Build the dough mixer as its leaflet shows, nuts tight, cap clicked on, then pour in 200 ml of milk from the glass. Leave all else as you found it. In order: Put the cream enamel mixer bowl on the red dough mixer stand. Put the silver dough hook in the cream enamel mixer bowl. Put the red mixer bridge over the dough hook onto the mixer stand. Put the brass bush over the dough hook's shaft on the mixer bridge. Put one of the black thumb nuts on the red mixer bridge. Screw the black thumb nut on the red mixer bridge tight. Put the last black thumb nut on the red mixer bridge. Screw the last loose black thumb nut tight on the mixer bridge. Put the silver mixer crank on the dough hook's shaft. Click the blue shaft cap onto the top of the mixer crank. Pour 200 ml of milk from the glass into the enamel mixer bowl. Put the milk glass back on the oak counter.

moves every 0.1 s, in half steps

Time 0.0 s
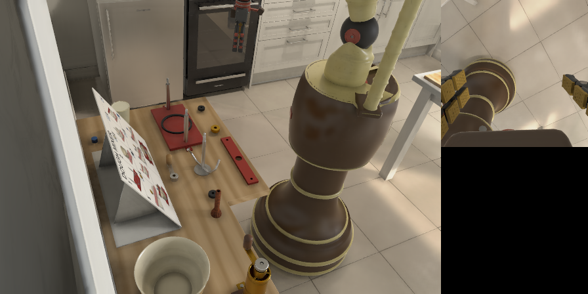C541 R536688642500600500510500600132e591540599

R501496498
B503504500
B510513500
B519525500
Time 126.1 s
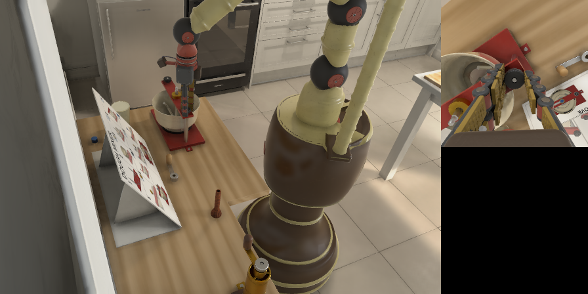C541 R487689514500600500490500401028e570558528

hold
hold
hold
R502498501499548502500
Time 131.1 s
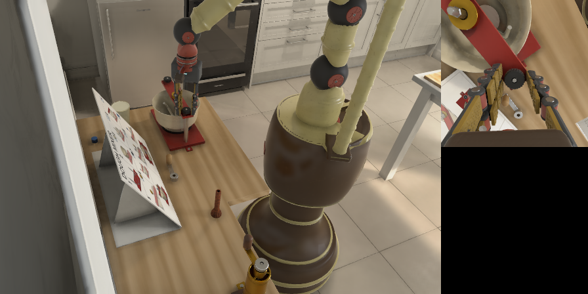C541 R487689514500600500600500491036e570558528

R504498502498442499500
hold
hold
R502498501499500502500
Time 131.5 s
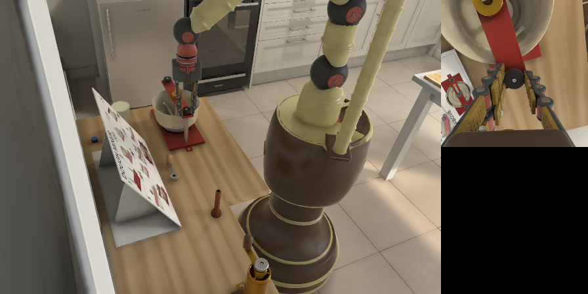C541 R487689514501600500599499516028e570558528

hold
hold
R502498501500548500500
R502498501502598501500
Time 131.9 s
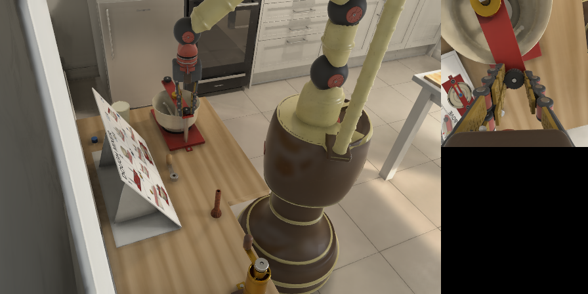C541 R487689514500600499600500505028e570557528

R501498503502622501500
R504498502500618500500
R504498502500594500500
R501498503500564500500
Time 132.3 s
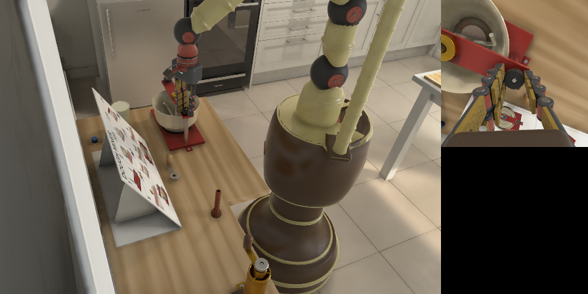C541 R487689514500600500575500433028e570557528

R503498504500534500500
hold
R505498503500506500500
hold
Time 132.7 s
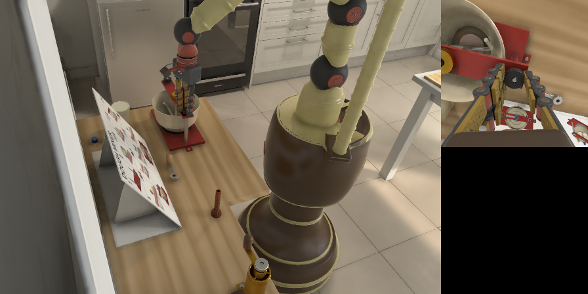C541 R487689514500600500564500423027e570557528

hold
R504498502500502500514
hold
hold
hold
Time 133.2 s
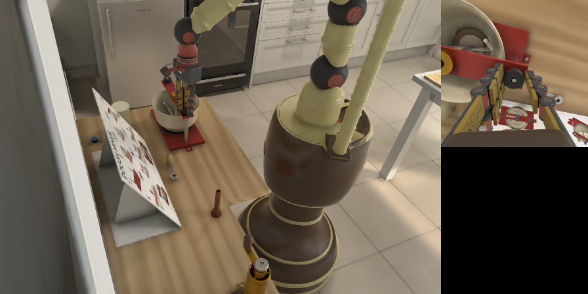C541 R487689514500600500564500423035e570557528

R503498504
hold
R501494503
R502480501
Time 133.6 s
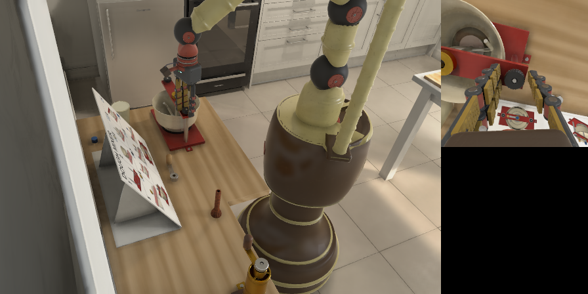C541 R487688514500600500564500423041e570557528

R501466498500500500506
R500468487500494500500
R495482469497486501500
R489494444497472501500
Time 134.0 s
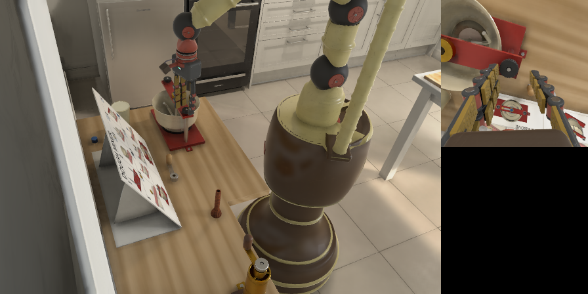C541 R486684509500600499569500427047e572556528

R486500424496456503500
R485506408496440505500
R482510400494428504500
R482520400492420503500
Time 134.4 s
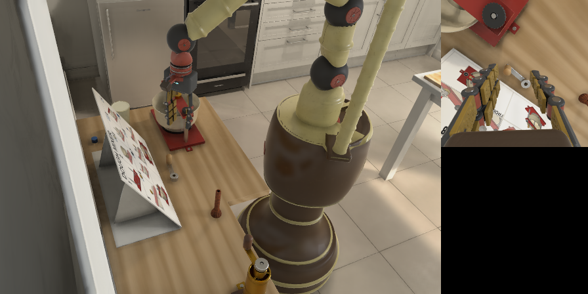C541 R482686490499600496594500465047e567559521

R482532405492418503500
R486552418490420502500
R489570430490426502500
R494580453491438500500
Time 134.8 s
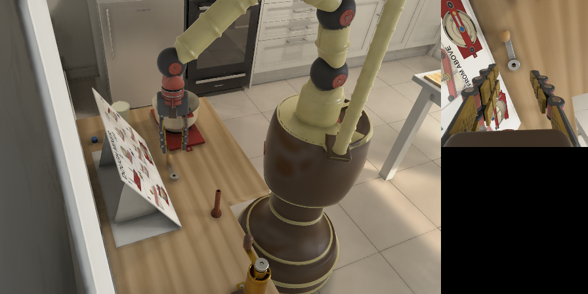C541 R480698473502600491598500520047e557566513

R497576474493454501500
R501558489495474502500
R503540499
R504518502
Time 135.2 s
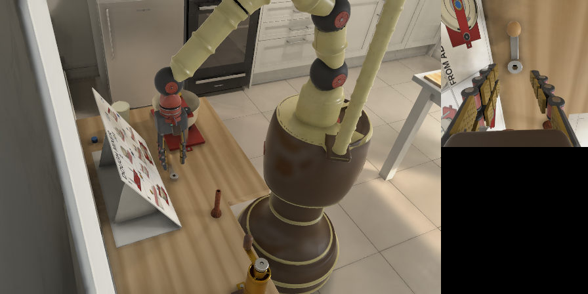C541 R479710470504599490593500536047e550572509

hold
hold
hold
R504518500
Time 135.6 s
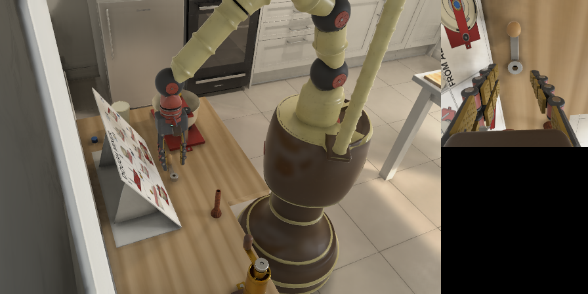C541 R479710470503599489594501535047e550572509

R505538498502502501500
R506550496
R504548495500502500460
R504540497500502500460
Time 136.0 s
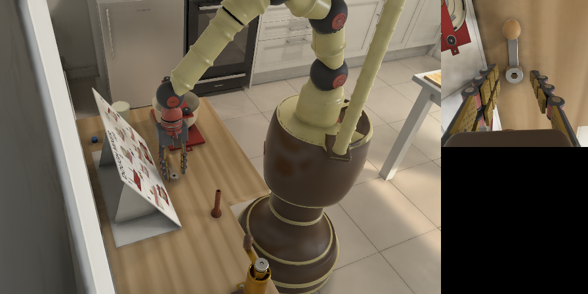C541 R480721469504599490594500534047e546577507

R503528499500500500460
R502512501
hold
R503496504499500502460
